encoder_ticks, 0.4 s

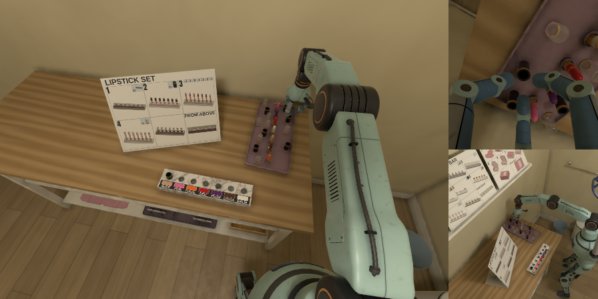R joints 10 68 39 1 66 -86, 685 -126 77, 3 -1 -100, 25 97 0, 26, tips 0 -22 147, 18 11 146, -18 10 146. Torso joints 305. Base. Head -3 56. Camera 41 207 746, 56 -3 -83, -5 -100 0
2164,2818,2493,2058,2797,1073,26,0,-22,147,18,11,146,-18,10,146,305,0,0,2048,2016,2685

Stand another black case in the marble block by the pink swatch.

2163,2850,2477,2058,2781,1073,26,0,-22,146,18,11,146,-18,10,146,305,0,0,2048,2016,2685
